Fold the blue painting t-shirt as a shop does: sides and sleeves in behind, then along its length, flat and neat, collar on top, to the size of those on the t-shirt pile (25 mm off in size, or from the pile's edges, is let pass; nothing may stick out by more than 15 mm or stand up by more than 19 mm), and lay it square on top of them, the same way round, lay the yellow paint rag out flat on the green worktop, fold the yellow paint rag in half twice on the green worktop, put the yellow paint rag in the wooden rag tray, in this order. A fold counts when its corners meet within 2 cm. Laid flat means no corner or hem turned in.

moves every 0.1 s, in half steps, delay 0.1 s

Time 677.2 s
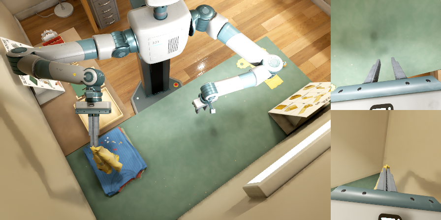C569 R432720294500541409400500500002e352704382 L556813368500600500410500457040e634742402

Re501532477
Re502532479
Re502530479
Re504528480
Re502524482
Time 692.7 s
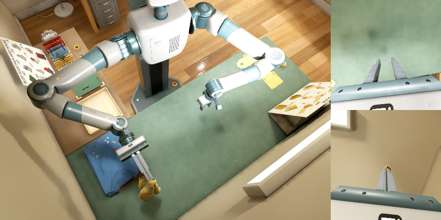C569 R498733262557500418418500443002e382711343 L567813376500600500415500447040e641742419

B500500566
B500500563
B500500554
B500500541
B500500524
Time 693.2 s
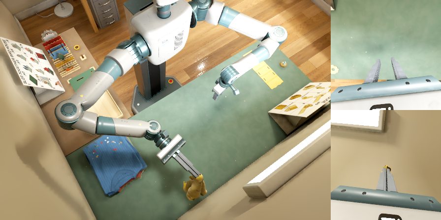C569 R541733268573500431431500427002e410711323 L585813394500600500428500430040e648742451

hold
hold
hold
hold
hold
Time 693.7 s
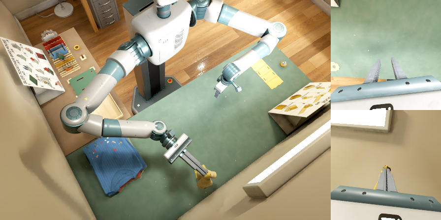C569 R544733269574500433433500426002e412711321 L586813395500600500430500429040e648742453

hold
hold
R498498504501500501500 L497498500499502499500
R498500507503502503500 L493498496496504498500
R497502511508502506500 L486498488492506497500
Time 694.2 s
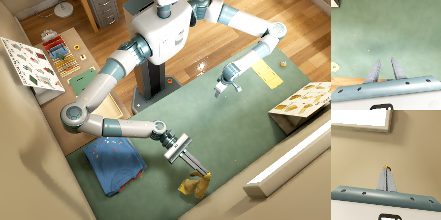C569 R544733269574501432432500426002e412710322 L586813395501600500429500430040e648742452

R497504517511504509500 L479500481489510497505
R494506522517506512500 L471500472486514494500
R492508527521510516500 L463500466481518491500
R490512531525512521500 L456500459476522489500
R489514535527512524500 L452498454475524488500
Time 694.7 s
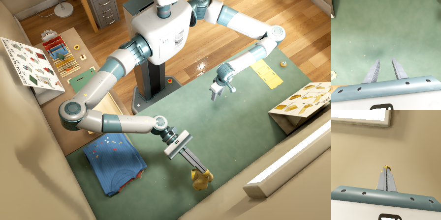C569 R543735273569516430429503430002e414702324 L579813388505599488422496438045e645743446

R487514536529512525500 L452498452473526489500
R486514538530512524500 L452496449473526489500
R486514538530512524500 L452498449473526489500
R484516539530512524500 L449498449472526488504
R484514539529512522500 L449498449472526488500
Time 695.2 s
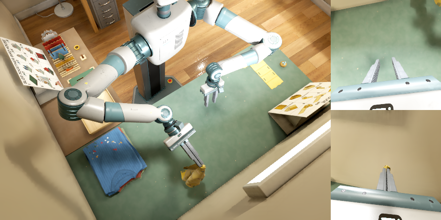C569 R540739280558543431422504437002e419685329 L569813377509594468411493455049e638745436

R484516539529514522500 L449498449472526488500
R484514539529514522500 L451496450473526489500
R484514539529512525500 L451496450473526489500
R487512539529512525500e542452521 L452496452473524489500
R487512539529512522500e538474508 L449496454475524488500
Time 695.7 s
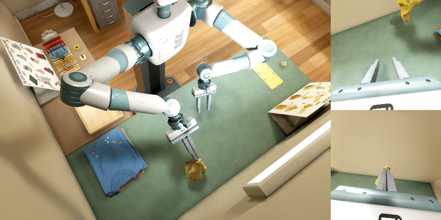C569 R536743287543565437416503446002e427670336 L558813365509585449403495474049e632748427

R489512538526512519500e534486498 L453498459476522489500
R489510535523510516500e529496493 L457498463479520489500
R490506531519508515500e523502489 L467498471482516492500
R493504525515506513500 L474496478486514494504
R495504518511504509500e516506491 L481496485489510497500
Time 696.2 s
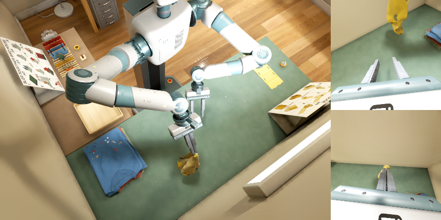C569 R534745294529580447412501452002e432669336 L550813357507576436401499489053e626750421

R497500514505502506500 L489496491493506498497
hold
hold
hold
hold
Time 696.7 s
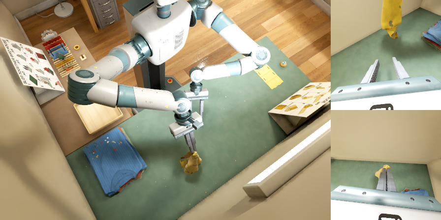C569 R534745295527582449412500453002e433669335 L548813355506574433400500491050e626751420

L500498503
hold
hold
hold
hold
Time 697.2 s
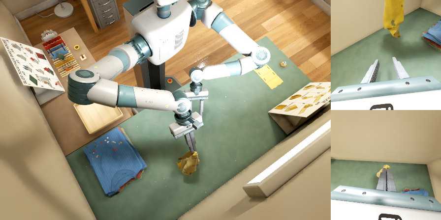C569 R534745295527582449412500453002e433669336 L548813355505574433400500491050e626751420

hold
hold
hold
hold
hold
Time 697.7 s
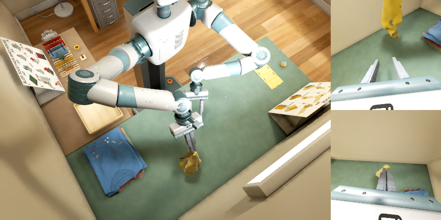C569 R534745295527582449412500453002e433669335 L548813355505574433400500491050e626751420

hold
hold
hold
hold
hold
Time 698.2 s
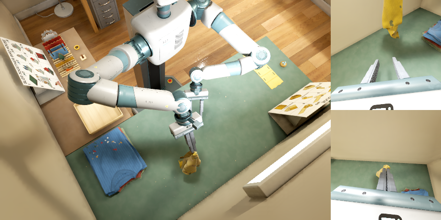C569 R534745295527582449412500453002e433669336 L548813355505574433400500491050e626751420

hold
hold
hold
hold
hold
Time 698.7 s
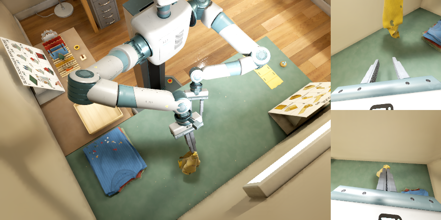C569 R534745295527582449412500453002e433669336 L548813355505574433400500491050e626751420

hold
hold
hold
hold
hold
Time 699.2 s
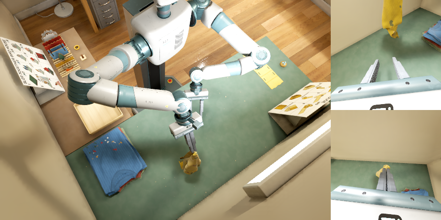C569 R534745295527582449412500453002e433669336 L548813355505574433400500491050e626751420

hold
hold
hold
hold
hold
hold
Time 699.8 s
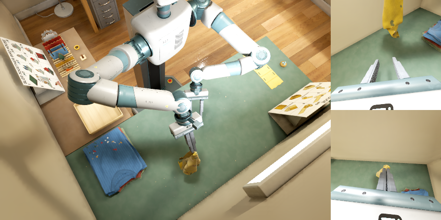C569 R534745295527582449412500453002e433669336 L548813355505574433400500491050e626751420

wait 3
R500498503501502499500
R500498503501504499500
R500498503503510497500
R501498504503514494500
R501498504504518493500
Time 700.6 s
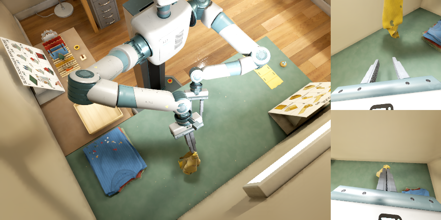C569 R534745295526582449410501456002e434668336 L548813355506574433400500491050e626751420

R501498504505522490500e512510489
R500496503506528489500e512520481
R499498501508532488500
R499496501509536486500
R500498503508538485500
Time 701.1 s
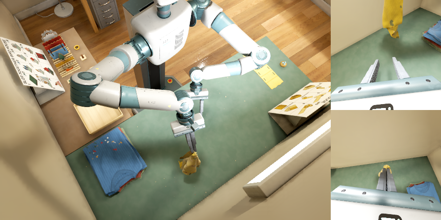C569 R534746295523583448404510474002e436670334 L548813355506574433400500491050e626751420

R501496504508538485500e523496498
R501496504508538485500e519508488
R498496504510538485500e515520481
R498498504509540483500
R499500501509540483500
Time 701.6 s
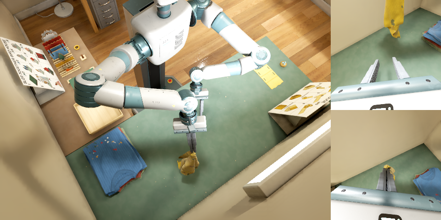C569 R534745295517584448403522503002e439671332 L548813355506574433400500491050e626751420

R500496503508540485500
R501496504509538486500e521498497
R501496507509538486500
R500498506509538483500e515514486
R500498503509538483500e512522481
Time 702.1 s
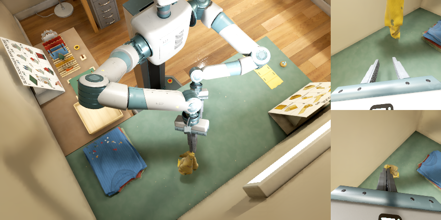C569 R534745295512586450411532533002e442670332 L548813355505574433400500491050e626751420

R500498503509540483500
R498498504510538485500
R500496506509536486500
R501496507508532488500e513502496
R501496507506528489500
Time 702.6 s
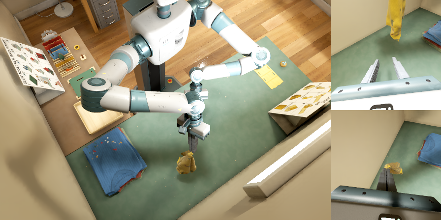C569 R534745295508588453428538558002e444672330 L548813355505574433400500491050e626751420

R501498504505524490500
R500498503503520492500
R500498503503516494500
R501498504502512496500
R501496504
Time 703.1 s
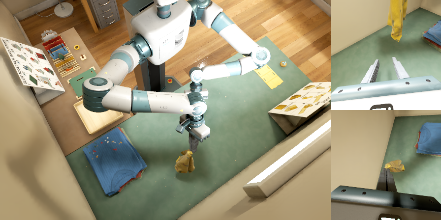C569 R534745295506589455441540570002e445672330 L548813355505574433400500491050e626751420

R500498503501504499500
hold
hold
hold
hold
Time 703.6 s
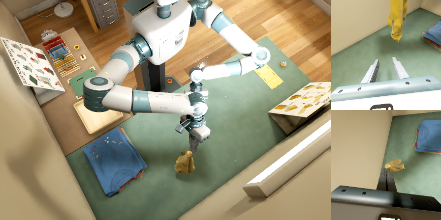C569 R534745295506589456443540572002e446672330 L548813355505574433400500491050e626751420

hold
hold
hold
hold
hold
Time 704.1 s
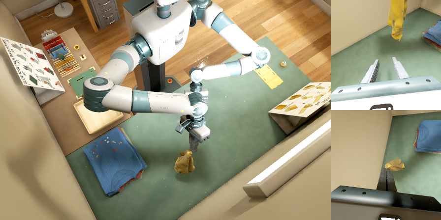C569 R534745295506589456443540572002e446672330 L548813355505574433400500491050e626751420

hold
hold
hold
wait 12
L499498501
L494496497
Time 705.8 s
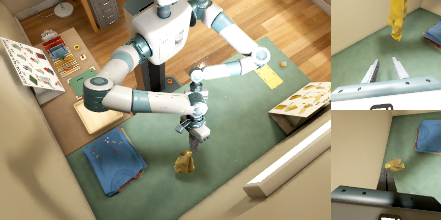C569 R534745295506589456443540572002e446672330 L548813355505574433400500491050e626751420

L488494487499496501503
L477490469497492503500
L466488452498486504493
L454486433497482506500
L445482420498478507500
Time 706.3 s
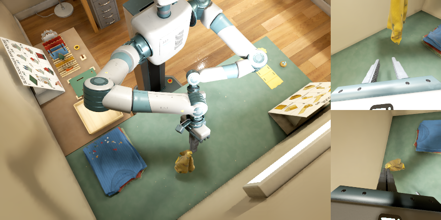C569 R534745295506589456443540572002e446672330 L543811347508574433401497485046e618752413

L441480413497476508500
R500496506 L442476412497474508495
L441478416495474510500
L442480417495476510500
L450484423496478507500
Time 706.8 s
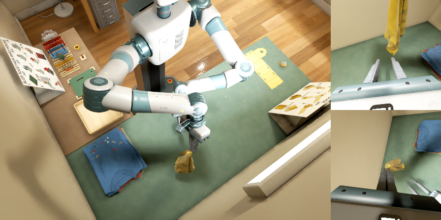C569 R534745295506589456443540572002e446672330 L530807328516574435406491466041e599752400

L461488429497482506500
L477494440496488504500
L489500450497492503500
L497502462497494503500
L500502470
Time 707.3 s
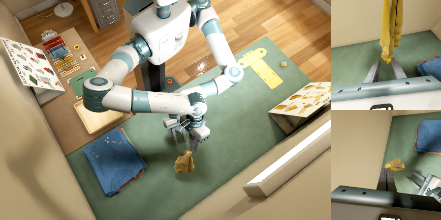C569 R534745295506589456443540572002e446671330 L525807315521574435410488457041e587752395

L501500480
L499498487
L499498496
hold
hold
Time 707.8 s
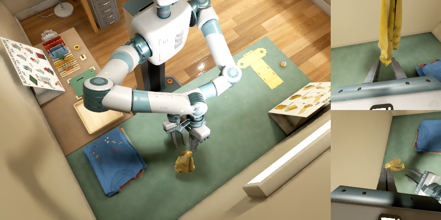C569 R534745295506589456443540572002e446671330 L524807311521573435411487457041e586752394

hold
L500498503500498500500
L500500503500498500496
L500508497
L500518492500500500497
L499524487
L499526484
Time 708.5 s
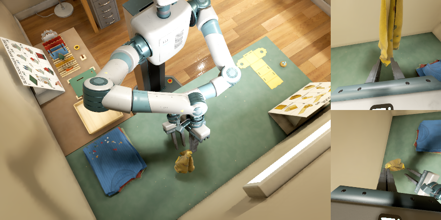C569 R534745295506589456443540572002e446671330 L524809310521573436411487456034e584754394

L502524485e490524501
L506522486
L509520486
L510518488
L509518486
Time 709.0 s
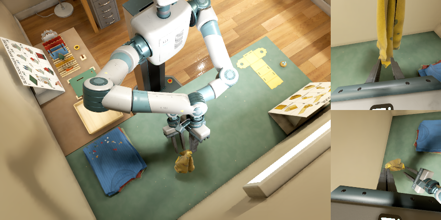C569 R534745295506589456443540572002e446671330 L525815306521574436411487456034e583758394

L508518485
L506518486
L508516488
L503510492
hold
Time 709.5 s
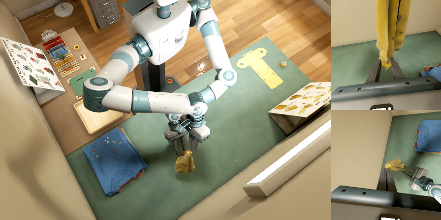C569 R534745295506589456443540572002e446671330 L527819303521574436411487456034e582759394

hold
L500498503
L500498503499500499493
hold
hold
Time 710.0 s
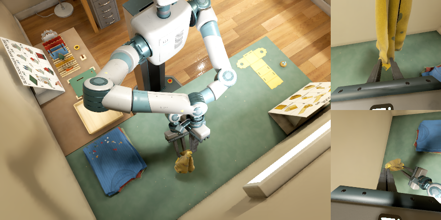C569 R534745295506589456443540572002e446671330 L527820302521573435411487456027e582760394

hold
L501496504499500501494
hold
hold
L500498503
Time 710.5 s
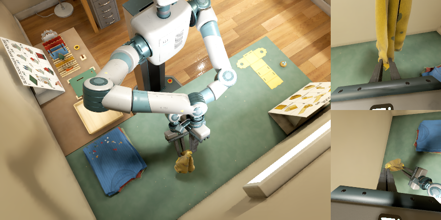C569 R534745295506589456443540572002e446671330 L527819302521573435411487456021e582760394

hold
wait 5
L500498503500500500493
hold
L500498503500500500493
hold
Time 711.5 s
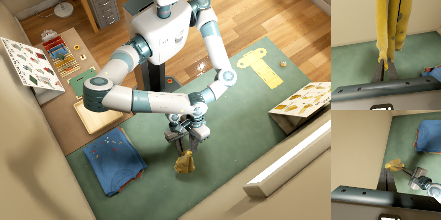C569 R534745295506589456443540572002e446671330 L527820302521573435411487456014e582760394

hold
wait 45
L500496503500500500495
hold
hold
L501498504500500500497
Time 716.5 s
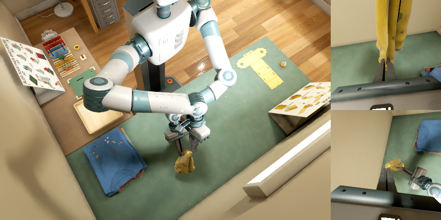C569 R534745295506589456443540572002e446671330 L527819302521573435411487456008e582760394

hold
L500498503500500500507
hold
hold
hold
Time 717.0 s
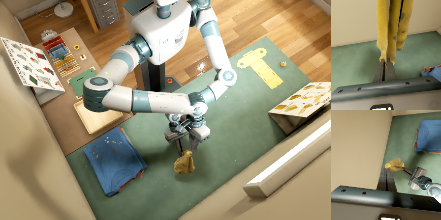C569 R534745295506589456443540572002e446671330 L527820302521573435411487456008e582760394

L501496504500500500492
hold
hold
L500498503
hold
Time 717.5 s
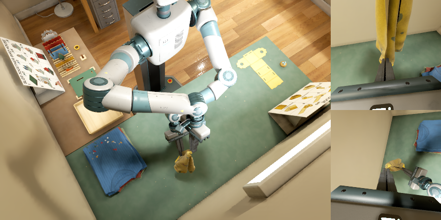C569 R534745295506589456443540572002e446671330 L527819302521573435411487456002e582759394

hold
hold
hold
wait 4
R500500503499494501500 L524490514501502499500
R500500503499488501500 L544486524504504499500
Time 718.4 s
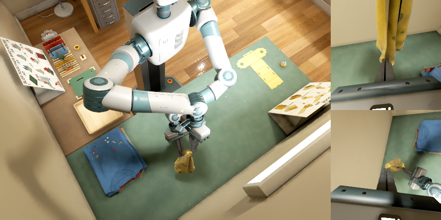C569 R534745295506589456443540572002e446671330 L528819303521573435411487457002e583759394

R500502503499482501500 L556486530507506499500
R503502503497480503500 L553490530507508499500
R500504503498476504500 L549492529509508497500
R499504501498474504500 L551492529511508498500
R497506500498470504500e479526487 L555490533513510496500
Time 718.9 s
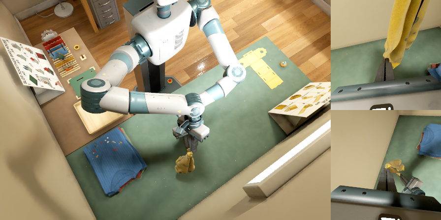C569 R534747295511589456431539561002e442674329 L539817308519577438408491461002e595755399

R499506499497468506500 L558488536513510496500
R500508500497466506500 L561484539513512496500e558480530
R501508501497464506500 L562480540514512498500
R500508503497462506500 L564474539516512496500
R499508501497460506500 L562470538516512496500
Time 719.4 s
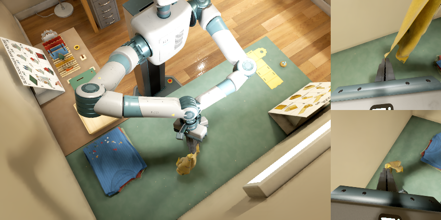C569 R534749294519589458416537541002e437678327 L552814316516582445405497468002e608750405

R497508500497460506500 L561464536516514496500
R497510500497458506500e475534488 L562462538516514496500
R500510500497458506500 L564458536517514495500
R500508500496458507500 L561454536517514495500
R500508500496458507500 L558450533517514495500
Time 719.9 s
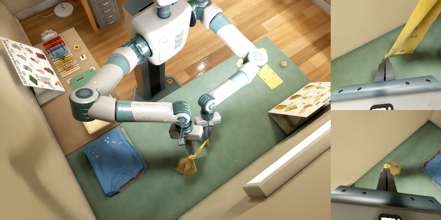C569 R533751293527589463407533512002e431684325 L566806323513588453402503478002e619740412

R499508501496458507500 L555448533517514495500
R499510501497458506500 L553444530517514495500
R500508500497458506500 L549440529516514496500
R500508500497458506500e491530487 L544436524516514496500
R500508500496460507500 L540434520516514496500
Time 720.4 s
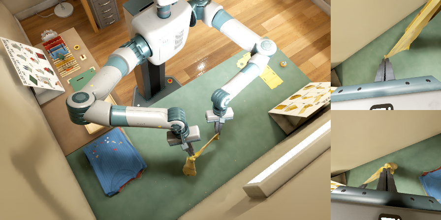C569 R533753293533590471406529481002e426689324 L577794329512592463401508489002e625730418

R499508501497460506500 L538434517516514496500
R500508500497462506500 L531434515516512496500
R499506501497464506500 L526434514516512496500
R499506501497466506500 L522434512513512496500
R499506501497468506500 L521436508513512496500
